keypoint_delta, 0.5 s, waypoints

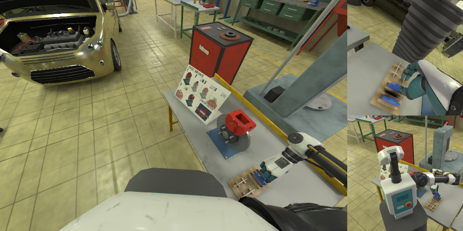R 470 647 94, 7 98 -16, -91 -1 -42, 23, tips 15 28 125, 24 66 125, 6 66 125, -10 40 66, -21 39 60. Base. Camera 1524, 0 81 59, 100 0 0

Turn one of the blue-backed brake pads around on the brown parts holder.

R502538499494500500502500503t500500500i500500500m500500500r500500500l500500500 B500500500
